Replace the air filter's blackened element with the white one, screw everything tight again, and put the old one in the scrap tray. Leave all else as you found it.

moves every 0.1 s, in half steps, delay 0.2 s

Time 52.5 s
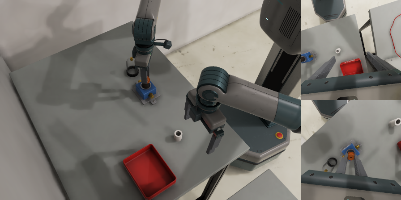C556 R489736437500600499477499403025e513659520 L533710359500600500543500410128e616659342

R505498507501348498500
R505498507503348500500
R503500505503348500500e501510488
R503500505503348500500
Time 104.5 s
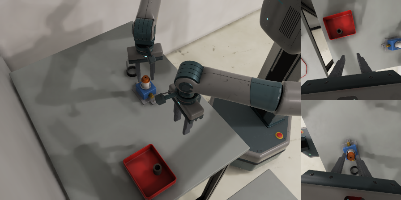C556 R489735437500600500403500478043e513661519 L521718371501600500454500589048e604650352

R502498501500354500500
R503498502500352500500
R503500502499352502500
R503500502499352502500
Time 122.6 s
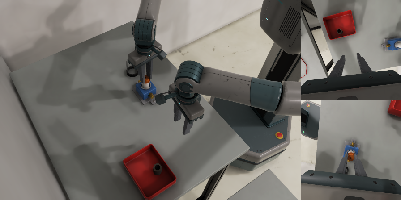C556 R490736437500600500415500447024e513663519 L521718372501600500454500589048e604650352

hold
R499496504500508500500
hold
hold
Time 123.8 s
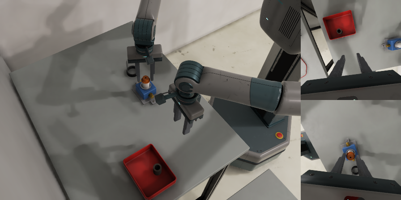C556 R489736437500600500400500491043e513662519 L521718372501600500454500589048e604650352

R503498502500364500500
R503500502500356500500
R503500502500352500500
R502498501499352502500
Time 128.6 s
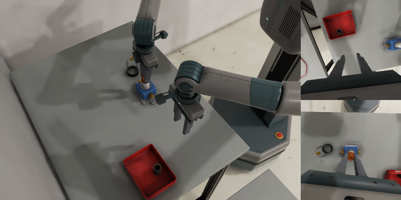C556 R490736437500600500533500406024e513666520 L521718372501600500454500589048e604650352

R500496503500620500500
R502498501502596501500
R502498501502574501500
R502498501502556501500
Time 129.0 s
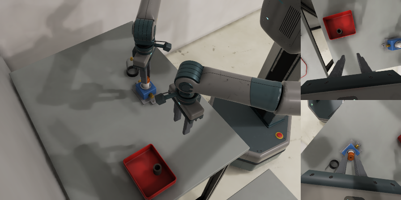C556 R490736437500600500458500409024e513665520 L521718372501600500454500589048e604650352

R501498498499542502500
R501498498499528502500
hold
hold
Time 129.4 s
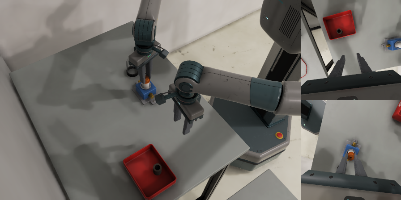C556 R489736437500600501430500428024e513664519 L521718372501600500454500589048e604650352

hold
hold
R501498498498512499500
R503496500498524499500
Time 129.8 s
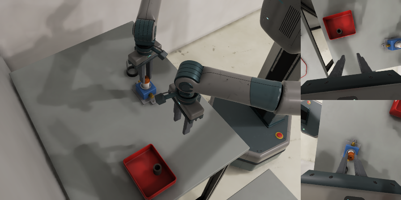C556 R489736437499600501424500435024e513664519 L521718372501600500454500589048e604650352

R503496500500528500500
R503496500499524502500
R503498500499516502500
hold
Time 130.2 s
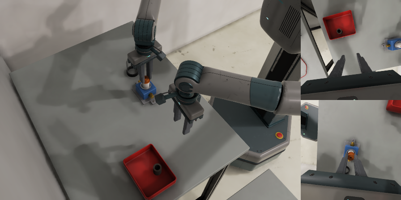C556 R490736437500600501417500444024e513664519 L521718372501600500454500589048e604650352

hold
hold
hold
R503496500500500500519
hold
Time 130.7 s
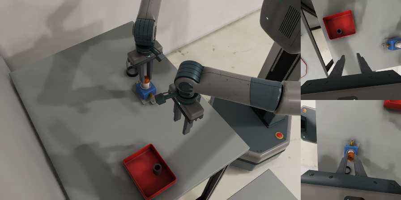C556 R490736437499600501415500448024e513664519 L521718372501600500454500589048e604650352

hold
R502498501
R500486503498478499500
R500466503498436499500
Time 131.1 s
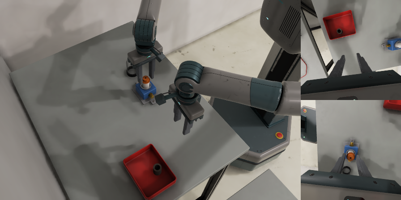C556 R490736437500600501415500448043e513663519 L521718371501600500454500589048e604650352

R495446513500396500509
R487438530500372500500
R479446550500364500506
R472458565500360500500
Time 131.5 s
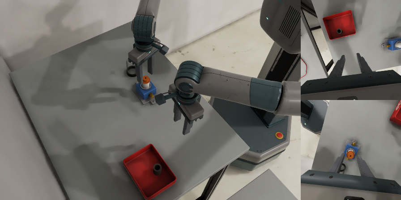C556 R489732437500600500432500427052e513662520 L521718371501600500454500589048e604650352

R468472574500360500507
R467484578500360500500
R467494578500360500506
R468500577500360500500
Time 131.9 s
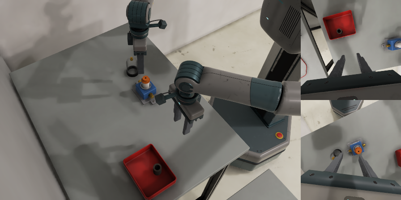C556 R484724447500600500512500401065e512660527 L521718372501600500454500589048e604650352

R466506575500360500507e497512553
R466512575500360500500
R470520568500370500504
R478524554500386500500
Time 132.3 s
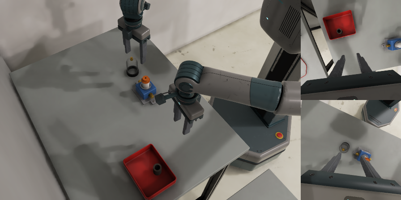C556 R479724460500600500579500439078e511662538 L521718372501600500454500589048e604650352

R486524535500416500500
R495520516500450500500
R499512507
R502506501
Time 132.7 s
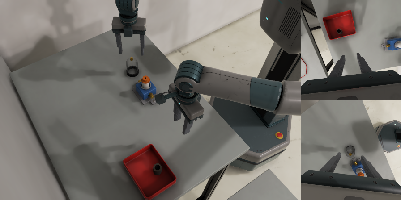C556 R475728468500600499600500495082e511664545 L521718372501600500454500589048e604650352

hold
hold
hold
hold
hold
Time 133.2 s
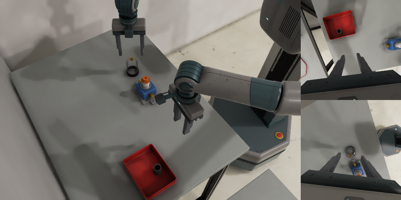C556 R474730468500600499600500501082e510666546 L521718372501600500454500589048e604650352

hold
R503498500
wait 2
R502520497
R501544496
R501580498
R503602502
R503602502
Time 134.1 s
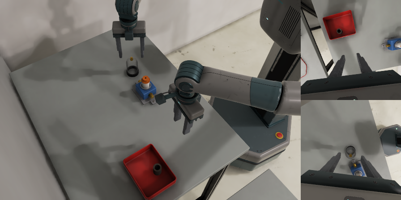C556 R474734467500600500600500501082e510667545 L521718372501600500454500589048e604650352

R502588501
R502562501
R502540501
R502522501
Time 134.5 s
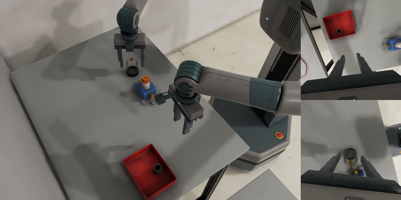C556 R474748468501600500600499501082e510675545 L521718372501600500454500589048e604650352

R502512501
hold
R503502500
R503500500
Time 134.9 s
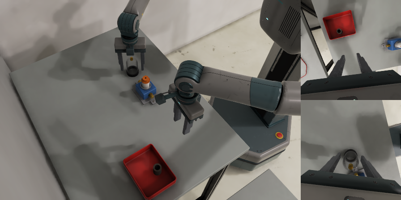C556 R474754468500600500600500501082e510679545 L521718372501600500454500589048e604650352

R503500500500500500461
R502498501
hold
hold
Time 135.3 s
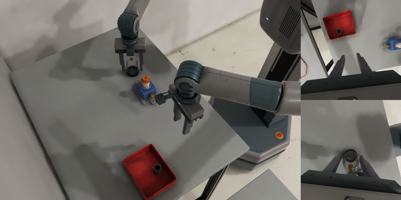C556 R474755467500600500600500501071e510679545 L521718372501600500454500589048e604650352

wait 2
R503474500500486500500
R502446497500466500500
R505408494500428500500
R509384492500394500500
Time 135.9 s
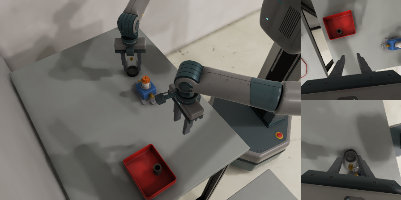C556 R474754468500600500600500502054e510679545 L521718372501600500454500589048e604650352

R515370481500370500500e501434473
R523372467500360500500e502434458
R532388443502356501500e504444437
R542410421502354501500e506458418
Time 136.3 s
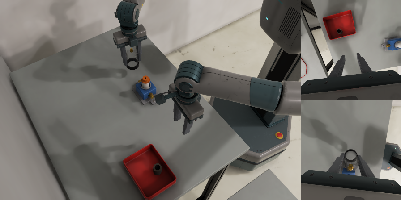C556 R474741467500600499591500541054e510670544 L521718372501600500454500589048e604650352

R547444397500354500500e510476403
R552476385500354500500
R552506388500354500500
R548526403500354500500
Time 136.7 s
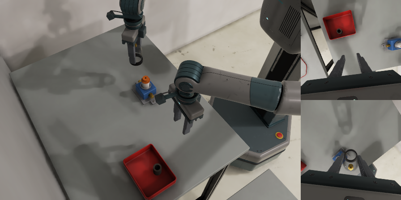C556 R480722455500600500523500597054e511662534 L521718372501600500454500589048e604650352

R536548434500354500500
R523562467499362502500
R513562490499394502500
R507552501497432500500
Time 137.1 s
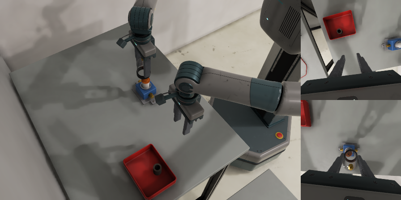C556 R488725438501600501445500583054e513664519 L521718371501600500454500589048e604650352

R503534502500466500500
R503522502
R502510501500496500500
R502502501
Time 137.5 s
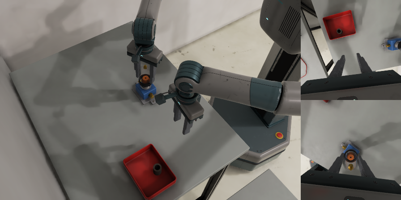C556 R489735437500600500412500548054e513670519 L521718372501600500454500589048e604650352

hold
hold
hold
hold
R502498504
